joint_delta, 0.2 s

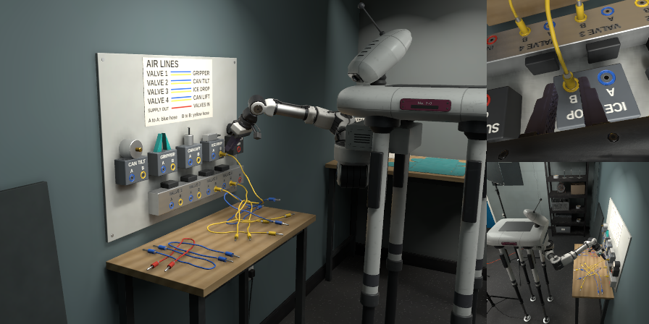R joints 69 109 -72 106 89 -75 42, 804 -95 1168, 58 -1 -81, 0 100 -1, 27. Torso joints 660. Base. Camera -270 1587 1491, 50 -84 -19, -86 -51 0

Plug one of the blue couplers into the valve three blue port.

R538490564546519453507504 T501 B500500500
